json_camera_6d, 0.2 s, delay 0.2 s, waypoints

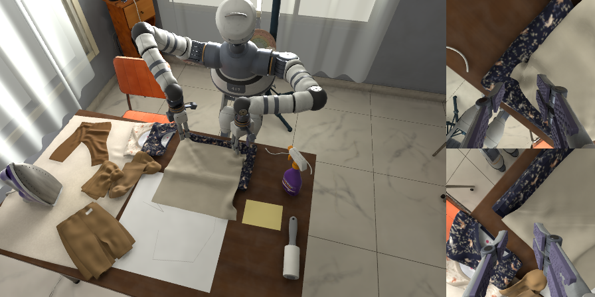R -183 -74 1298, 3 61 79, 49 68 -55, 40. L 81 -12 1244, 4 62 78, -88 40 -27, 50. Camera 1064, -3 -62 -78
{"right": {"position": [-0.183, -0.074, 1.298], "rotation": [0.873, -0.403, 0.277, 0.487, 0.681, -0.547], "gripper": 0.040}, "left": {"position": [0.081, -0.012, 1.244], "rotation": [0.480, 0.675, -0.560, -0.876, 0.398, -0.271], "gripper": 0.050}}

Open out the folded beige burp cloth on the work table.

{"right": {"position": [-0.182, -0.066, 1.304], "rotation": [0.959, -0.243, 0.147, 0.282, 0.750, -0.598], "gripper": 0.046}, "left": {"position": [0.078, 0.001, 1.257], "rotation": [0.480, 0.675, -0.560, -0.876, 0.398, -0.271], "gripper": 0.042}}
